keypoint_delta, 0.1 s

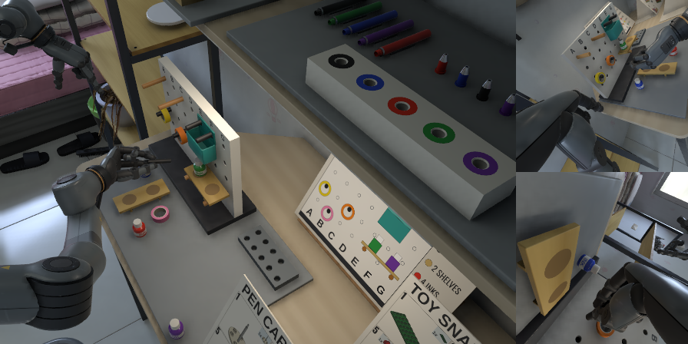R -274 826 811, 89 24 38, -41 12 90, 0, tips 17 38 123, 24 51 124, 6 58 125, -14 43 56. L -482 736 1018, 0 100 0, -100 0 7, 71, tips 17 13 122, 29 -105 124, 6 -44 75, -13 -40 66. Camera 921, 0 73 69, 100 0 0

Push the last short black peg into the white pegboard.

R495513518495477525496478516t499513495i500498499m500489494r500499500 L500500500505500499496500500t500500500i500500500m500500499r500500500
